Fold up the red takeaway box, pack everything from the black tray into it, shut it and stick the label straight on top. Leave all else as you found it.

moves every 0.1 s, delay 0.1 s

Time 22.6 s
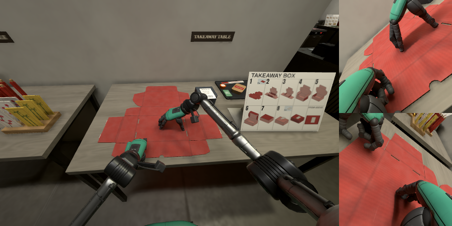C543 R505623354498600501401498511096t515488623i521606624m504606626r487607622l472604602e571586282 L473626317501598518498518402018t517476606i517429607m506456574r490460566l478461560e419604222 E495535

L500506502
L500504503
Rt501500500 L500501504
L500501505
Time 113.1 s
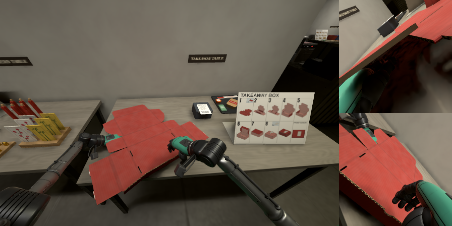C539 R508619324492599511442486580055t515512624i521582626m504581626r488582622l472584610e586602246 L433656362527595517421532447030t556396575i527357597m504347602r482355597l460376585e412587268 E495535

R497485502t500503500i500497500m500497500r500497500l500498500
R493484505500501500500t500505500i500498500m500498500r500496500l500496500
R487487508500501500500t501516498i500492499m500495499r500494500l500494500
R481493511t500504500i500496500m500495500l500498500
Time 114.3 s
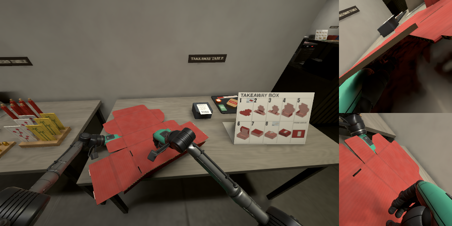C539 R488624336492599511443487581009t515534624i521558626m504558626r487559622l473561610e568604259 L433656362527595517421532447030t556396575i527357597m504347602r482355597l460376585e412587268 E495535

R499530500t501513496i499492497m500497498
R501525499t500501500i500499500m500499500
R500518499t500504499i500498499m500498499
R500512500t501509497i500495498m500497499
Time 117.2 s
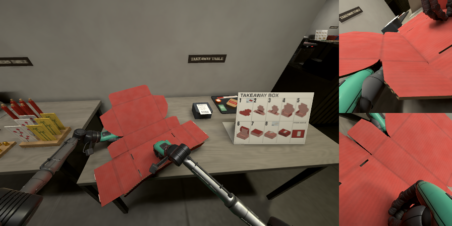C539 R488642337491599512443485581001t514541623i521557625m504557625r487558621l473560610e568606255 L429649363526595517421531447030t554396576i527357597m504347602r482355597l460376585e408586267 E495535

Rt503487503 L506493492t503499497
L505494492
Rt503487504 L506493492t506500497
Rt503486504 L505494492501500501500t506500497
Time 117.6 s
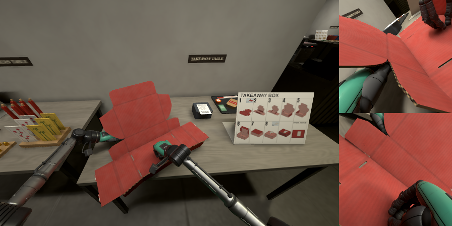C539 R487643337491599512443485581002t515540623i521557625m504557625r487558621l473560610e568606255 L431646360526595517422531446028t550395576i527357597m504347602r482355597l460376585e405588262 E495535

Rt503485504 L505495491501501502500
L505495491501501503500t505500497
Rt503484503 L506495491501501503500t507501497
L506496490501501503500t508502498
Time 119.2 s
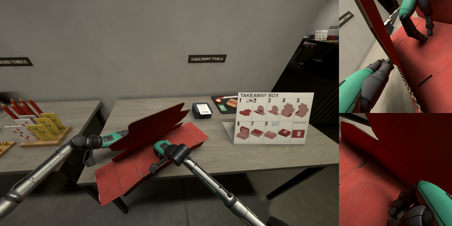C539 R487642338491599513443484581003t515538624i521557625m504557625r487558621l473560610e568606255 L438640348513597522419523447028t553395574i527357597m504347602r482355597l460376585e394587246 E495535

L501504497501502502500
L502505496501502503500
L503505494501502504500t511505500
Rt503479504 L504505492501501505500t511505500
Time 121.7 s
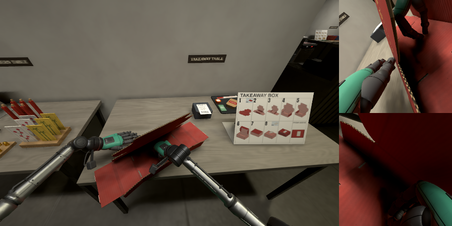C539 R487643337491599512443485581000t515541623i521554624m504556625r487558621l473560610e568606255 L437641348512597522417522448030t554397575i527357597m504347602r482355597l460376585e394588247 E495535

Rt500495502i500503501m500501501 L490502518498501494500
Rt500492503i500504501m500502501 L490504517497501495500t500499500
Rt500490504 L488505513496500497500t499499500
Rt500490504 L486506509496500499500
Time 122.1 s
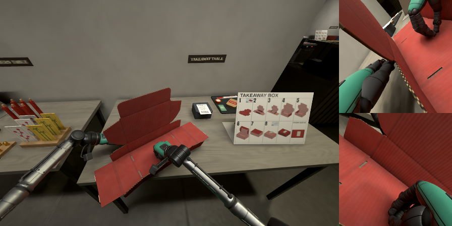C539 R487643337491599512443485581000t515542622i521556625m504556625r487558621l473560610e568606255 L434641354519596519418526448029t554396575i527357597m504347602r482355597l460376585e398588253 E495535

Rt500490503 L484507505495500500500t501500499
Rt501489503 L482506504495500501500t501500499
Rt501488503 L479505499495501503500
Rt501488503 L476503492496502504500t502501500
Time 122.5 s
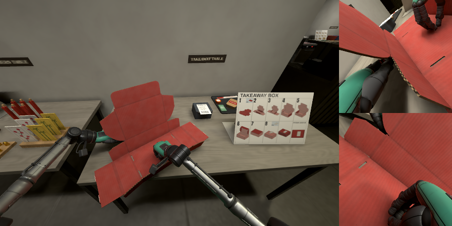C539 R487643337491599512443485581001t515540623i521557625m504557625r487558621l473560610e568606255 L425644355518598511418521447029t553395574i527357597m504347602r482355597l460376585e399586259 E495535

Rt501487503 L473500488496503505500t503501500
Rt500487503 L473498486496503505500
Rt500486504 L475498484496503506500
Rt500485504 L477498481496503506500
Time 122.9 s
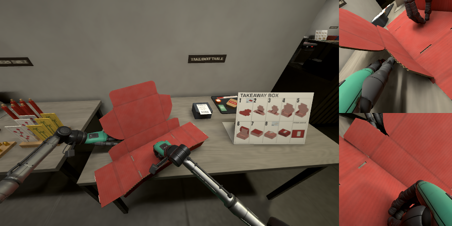C539 R487643337491599512443485581002t515540623i521557625m504557625r487558621l473560610e568606255 L415643349511599506415513449029t556396575i527357597m504347602r482355597l460376585e395583257 E495535

L478498478496502505500
Rt501484503 L479500477497502505500
L483500481497502504500
Rt501483503 L489500488498501503500
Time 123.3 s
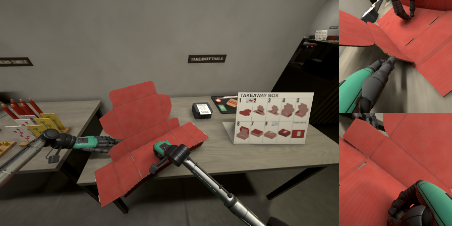C539 R487643337491599512443485581002t515539624i521557625m504557625r487558621l473560610e568606255 L404642338503600501412503452030t556396575i527357597m504347602r482355597l460376585e388579249 E495535

L494501495
Rt501483503
Rt500482503 L499501501499500500500
hold
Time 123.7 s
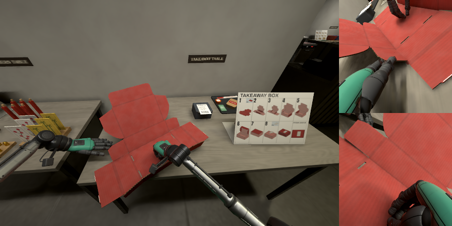C539 R487643337491599512443485581003t515539624i521557625m504557625r487558621l473560610e568606255 L403642336501600500412501452030t556396575i527357597m504347602r482355597l460376585e387579247 E495535

Rt500481504 L501500501
L502500498
L502499495
Rt500481503 L503498492
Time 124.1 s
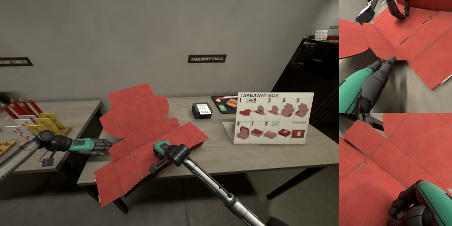C539 R487643337491599512443484581003t515538624i521557625m504557625r487558621l473560610e568606255 L403642335501600500412501452029t556396575i527357597m504347602r482355597l460376585e386578246 E495535

Rt500480503 L505497489e491493488
L505497488
L505496488
Rt500480503 L507496489500499500500
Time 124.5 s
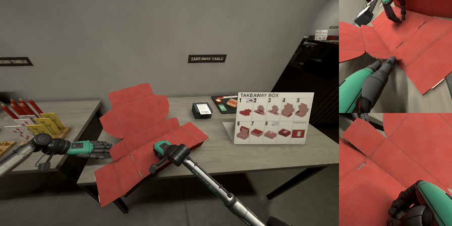C539 R487642337491599512443484581004t515538624i521557625m504557625r487558621l473560610e568606255 L405640330501600500412501452029t556396575i526357597m504347602r482355597l460376585e383576241 E495535

Rt500479503 L509497489500498500500
L510498489499498500500
L510497489499498499500
L510497490500498499500i502499499
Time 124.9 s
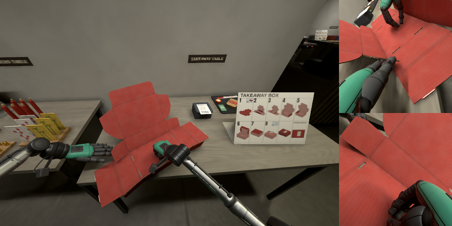C539 R487643337491599512443484581004t515538624i521557625m504557625r487558621l473560610e568606255 L409639324501600500414501449029t556396575i526357597m504347602r482355597l460376585e380572234 E495535

Rt501480503 L511497491500498500500
L512497493500497500500
L513498494500496500500
L514499495500496500500i502499499
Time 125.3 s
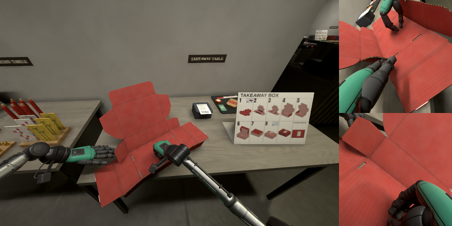C539 R487643337491599512443484581004t515538623i521557625m504557625r487558621l473560610e568606255 L414637320501600500417501445030t556396575i527356597m504347602r482355597l460376585e378569230 E495535

L514499495500496500500i502499498
Rt501480504 L513499495500496500500i501500499
L513498495499496499500
L514499497499496500500
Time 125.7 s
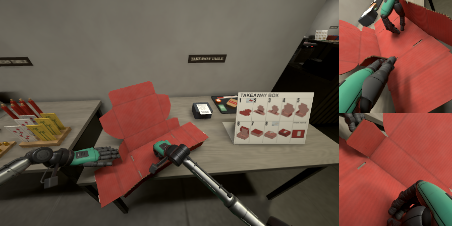C539 R487643337491599512443484581004t515538623i521557625m504557625r487558621l473560610e568606255 L420637318501600500420501440030t556396575i527357596m504347602r482355597l460376585e377567229 E495535

L515499500500495500500i501500500
L516499501500494500500
L515499501500494500500i500501501
L515499502500494500500i499500500
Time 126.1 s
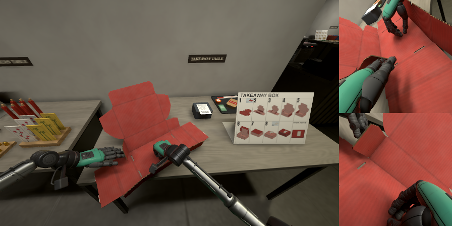C539 R487643338491599512443484581004t515538624i521557625m504557625r487558621l473560610e568606255 L426636317501600500425500433029t556396575i528357596m504347602r482355597l460376585e376567228 E495535

L516499502500494500500
L516499503500494500500m501499499
L515500504500494500500
L514502504500494500500
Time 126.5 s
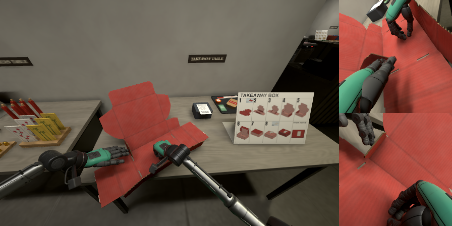C539 R487643338491599512443484581004t515538624i521557625m504557625r487558621l473560610e568606255 L433636318501600500432501427029t556396575i527357597m504347603r482355597l460376585e378569228 E495535

Rt501481504 L514502504500494500500
L515502505500493500500m501499499
L515503506500493500500
L514504507500493500500m501499499
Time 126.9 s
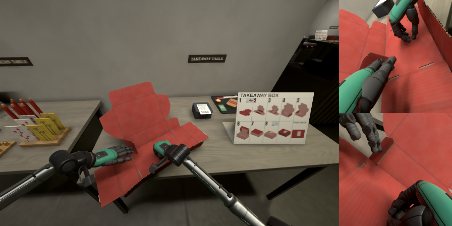C539 R487642338491599513443484581004t515538624i521557625m504557625r487558621l473560610e568606255 L440636320501600500441501419029t556396575i527357597m504346602r482355597l460376585e382576230 E495535

L513504508499493500500
L513505509500493500500
Rt501480503 L512506509500493500500m501500500
L511508509500492500500
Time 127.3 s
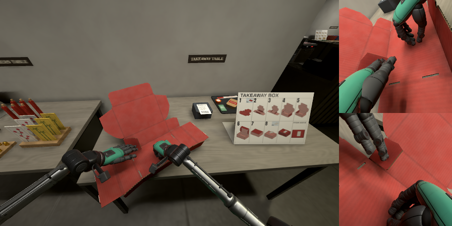C539 R487642338491599512443484581004t515538624i521557625m504557625r487558621l473560610e568606255 L445638322502600500449501414030t556396575i527357597m505346601r482355597l460376585e385582231 E495535

L510508509500493501500
L508507507499495501500
Rt500480503 L505505506499496500500
Lm500501501
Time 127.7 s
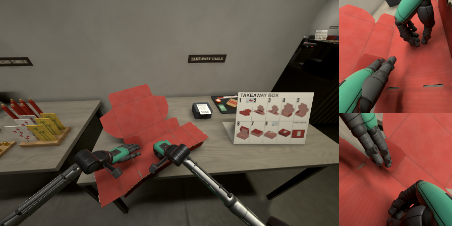C539 R487642338491599512443484581004t515538624i521557625m504557625r487558621l473560610e568606255 L449641325501600499458500409030t556396575i527357597m505346601r482355597l460376585e391588233 E495535

Lm499501501
Rt500479503
hold
hold
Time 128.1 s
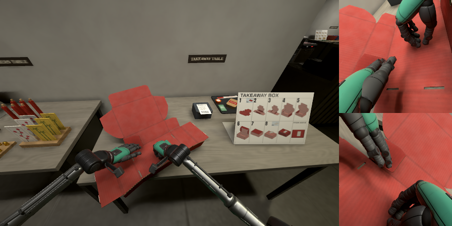C539 R487643338491599512443484581004t515538624i521557625m504557625r487558621l473560610e568606255 L449641325501600500459500409029t556396575i527357597m505347602r482355597l460376585e392589233 E495535

hold
L500501502
L500502503
Lm499501500
hold
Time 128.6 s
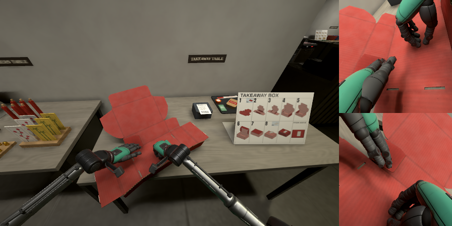C539 R487643338491599512443484581004t515538624i521557625m504557625r487558621l473560610e568606255 L449641326501600500459500409029t556396575i527357597m504347602r482355597l460376585e392589233 E495535

hold
L496500497500501500500m499500500
L492499492500503500500m499499500
L489498489500505500500
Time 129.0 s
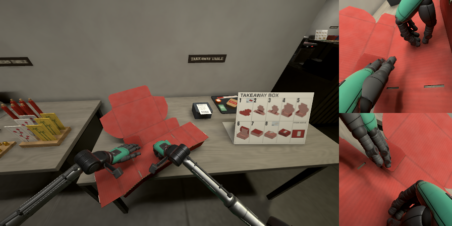C539 R487643337491599512443484581004t515538624i521557625m504557625r487558621l473560610e567606255 L448641324501600500458500409029t556396575i527357597m504347601r482355597l460376585e391588233 E495535

L487497487500506500500m500500501
L486497486500506500500m500501502
L486496485499506500500
L485496485499506500500m501501501
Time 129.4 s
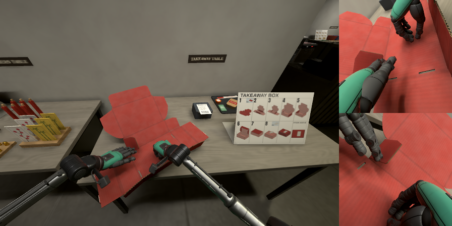C539 R487643338491599512443484581004t515538624i521557625m504557625r487558621l473560610e568606255 L442639317501600500449501414029t556396575i527357597m504346602r482355597l460376585e383578227 E495535

L485497484499507500500m501499498
L480499479499510501500
L476499473498512501500m500497497
L473498470497513501500
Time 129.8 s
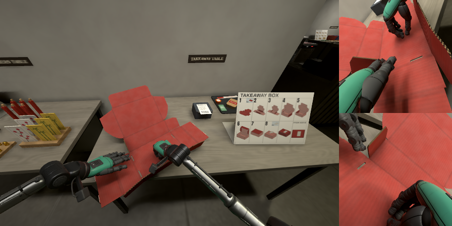C539 R487643338491599512443484581004t515538624i521557625m504557625r487558621l473560610e568606255 L433638308500600499437500422029t556396575i527357597m504348604r482355597l460376585e374561224 E495535

L474498469497513501500
L480498467498514501500m500498498
L486499463498514501500m500500499
Rt500480503 L489500461498514502500m500501501
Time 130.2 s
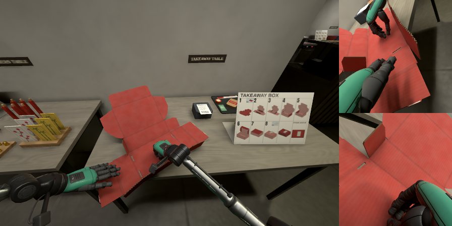C539 R487643338491599512443484581004t515537624i521557625m504557625r487558621l473560610e568606255 L424637292498600497422497437030t556396575i527357597m504346601r482355597l460376585e370532229 E495535

L492500461498513502500
L503500463498510502500m500501500
L515500467498507502500
L519500472498505502500m500501500
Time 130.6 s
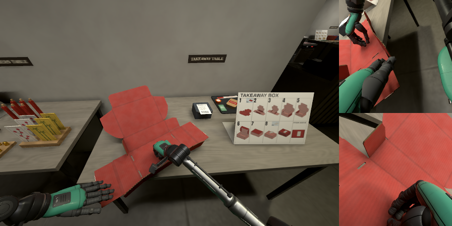C539 R487643338491599513443484581004t515538623i521557625m504557625r487558621l473560610e568606255 L425637276494600497414493450027t556396575i527357597m504351607r482355597l460376585e372520231 E495535

L518500477498505501500m500496495e513474543
L518500479499504500500
L521502483499503500500
L524505488499503501500
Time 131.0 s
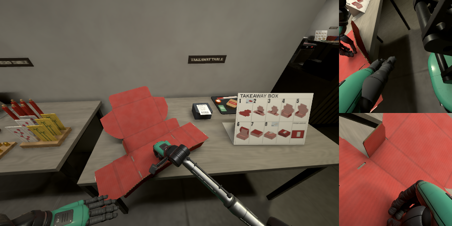C539 R487643338491599512443484581004t515537623i521557625m504557625r487558621l473560610e567606255 L433638267492600496411491455028t556396575i527357597m504350607r482355597l460376585e381511254 E495535

L525506497e519507540
Rt501480504 L524506504
L524505507e510513522
Rt501480504 L524505508e508513518
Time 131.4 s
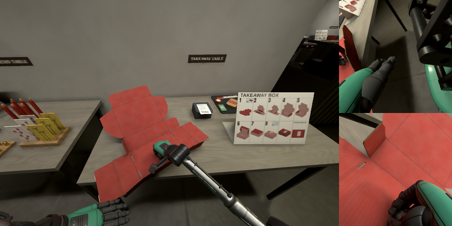C539 R487643337491599512443484581004t515538624i521557625m504557625r487558621l473560610e568606255 L442639266491599495410490457028t556396575i527357597m504350607r482355597l460376585e388513267 E495535

L519505507
L513504505e504509508
L507501504
hold
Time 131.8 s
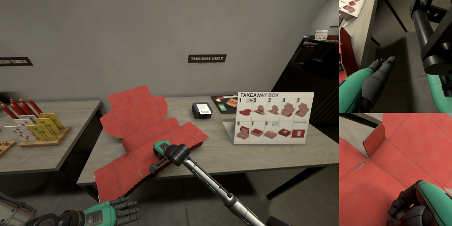C539 R487642337491599512443484581004t515538624i521557625m504557625r487558621l473560610e567606255 L450641268491600495410490457028t556396575i527357597m504350606r482355597l460376585e391517274 E495535

hold
hold
Rt500480503
L498500502
L495500503
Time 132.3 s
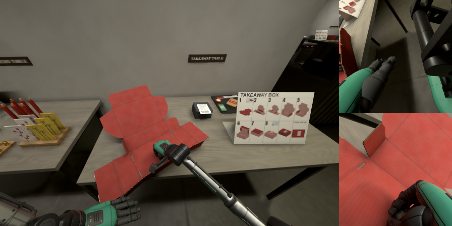C539 R487642337491599512443484581004t515538624i521557625m504557625r487558621l473560610e568606255 L450641268492600495410490457028t556396575i527357597m504350606r482355597l460376585e391517273 E495535

L492499505
L490497508
L489496509
Rt500480504 L487497510
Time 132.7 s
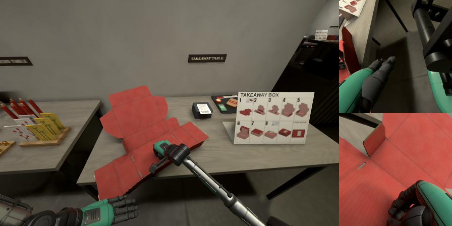C539 R487642337491599512443484581004t515538624i521557625m504557625r487558621l473560610e568606255 L446640270492600496410491457028t556396575i527357597m504350606r482355597l461376585e388515269 E495535

L486497510l499501501
L486497510499501500500l499500500
L487497511l499501500
L488497511l499500499
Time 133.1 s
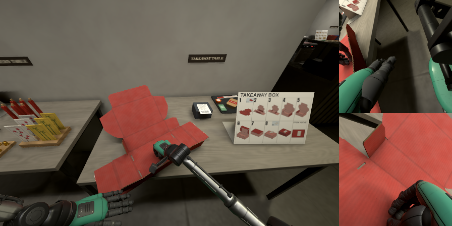C539 R487642337491599512443484581004t515538624i521557625m504557625r487558621l473560610e568606255 L441639274492600495410491457028t556396575i527357597m504350606r482355597l460377586e384514263 E495535

Rt500480503 L490498511l499499498
L491500513l500499499
L492501515500500500500
L493500516
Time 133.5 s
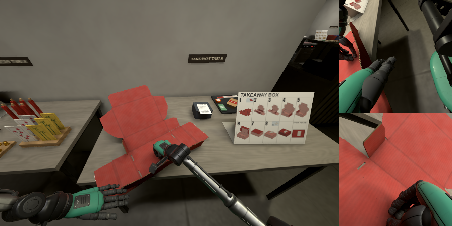C539 R487642337491599512443484581004t515538624i521557625m504557625r487558621l473560610e568606255 L436638279492600495410490458028t556396575i527357597m504350606r483355597l460377584e380514256 E495535

L494500516
L493501516500500500500r499500500
L493501516
L494501516500500500500r498500500
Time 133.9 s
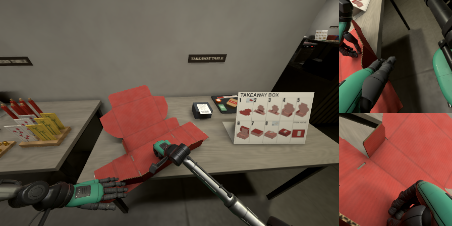C539 R487642337491599512443484581004t515538624i521557625m504557625r487558621l473560610e568606255 L434638285492600495410491458028t556396575i527357597m504350606r484355597l460377585e379516254 E495535

Rt500479502 L496501517
L499500517500500500500
L501500517r497501500
L502501517500501500500
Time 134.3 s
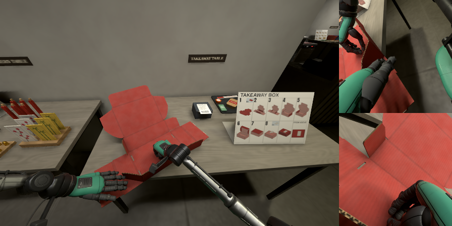C539 R487642337491599512443485581004t515538623i521557625m504557625r487558621l473560610e568606255 L432638291492600495409491459028t556396575i527357597m504350606r483355597l460377585e378519254 E495535

L503501516e504503511
Rt500480504 L504500516500501500500
Rt500481504 L505500516500502500500
L506502515500502500500r499499499
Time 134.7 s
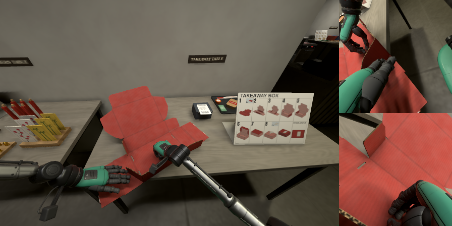C539 R487643338491599512443484581005t515537623i521557625m504557625r487558621l473560610e568606255 L434639299491600496408490461028t556396575i527357597m504350606r481356598l460377585e380521260 E495535

L507502516500502500500
L507501516500502500500
L507501515500503500500r500499500
L507502514500504500500
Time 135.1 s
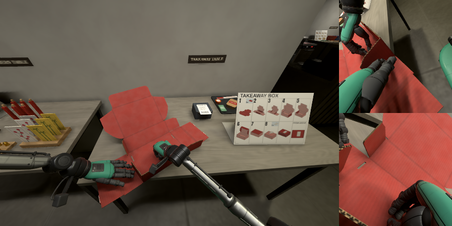C539 R487643338491599512443484581004t515537623i521557625m504557625r487558621l473560610e568606255 L436639304491600496407490464028t556396575i527357597m504350606r481356598l460377585e382523264 E495535

Rt500482505 L508503513500504499500r501500501
L509503513500504499500r501500500
L510502513500505500500m500496495
L511501512500505500500m500496494e509502513
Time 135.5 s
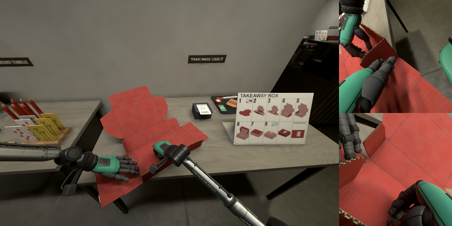C539 R487643338491599513443484581004t515538624i521557625m504557625r487558621l473560610e568606255 L440640310491600496405491470028t556396575i527357597m505350607r482355598l460377585e384526268 E495535

L512501511500506500500m499495493e512498516
L513501511500507500500m499495493e516496519
L513501510500507500500m499495492e518494519
Rt500481502 L513501510501507500500m499496493e519493519
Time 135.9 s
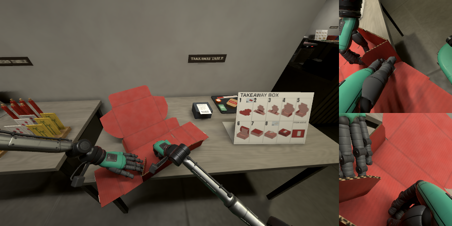C539 R487642337491599512443484581003t515538625i521557625m504557625r487558621l473560610e568606255 L445640314491600497403490479028t556396575i527357597m504349605r482355597l460377585e389525274 E495535

Rt500481502 L513503507500507500500m500496493e519495517
L510503504500506500500i500501501m500499498e515497513
L506501503500504500500m501500500
Lm500501500
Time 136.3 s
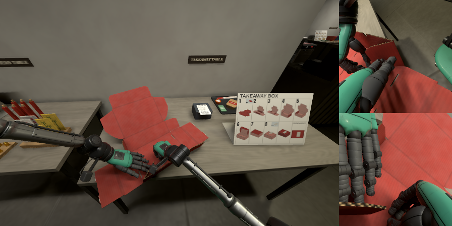C539 R487644338491599512443485581004t515538624i521557625m504557625r487558621l473560610e567606255 L451642317491600499401491489028t556396575i527358597m504348604r482355597l460377585e398524282 E495535

Li500500501m500501500
hold
Li500499500m500496495
Li501498498
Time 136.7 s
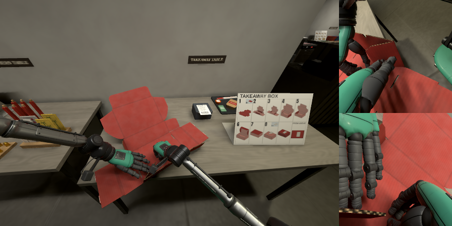C539 R487644338491599512443485581004t515538624i521557625m504557625r487558621l473560610e568606255 L451642317491600499401491490026t556396575i526358598m504352609r482355597l460377585e398524282 E495535

hold
Li501498498
hold
Li500499498
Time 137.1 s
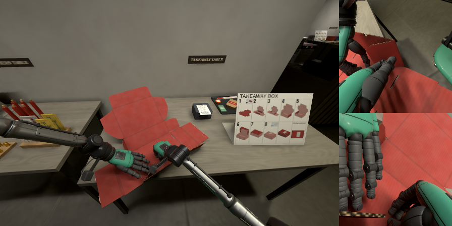C539 R487644338491599512443485581004t515538624i521557625m504557625r487558621l473560610e567606255 L451642317491600499401491490028t556396575i527356597m504350606r482355597l460377585e398524282 E495535

hold
Li500498497
Li500499499
hold
